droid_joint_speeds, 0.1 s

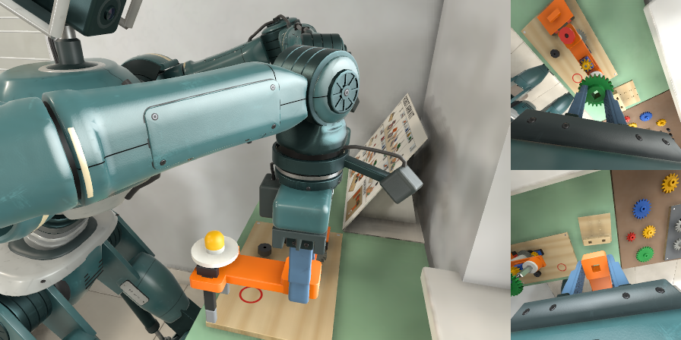R joints 119 46 -105 100 -69 93 -128, 451 -210 977, 0 0 -100, 0 -100 0, 39. L joints 112 13 -95 88 112 -90 117, 434 -6 971, 0 0 -100, 68 -73 0, 31. Torso joints 279. Base. Camera 483 -530 1253, -23 88 -42, 97 25 0

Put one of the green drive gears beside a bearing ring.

[0.00, 0.00, 0.00, 0.00, 0.00, 0.00, 0.00, 0.73, 0.00, 0.00, 0.00, 0.00, 0.00, 0.00, 0.00, 0.80, 0.000, 0.000, 0.000, 0.00]
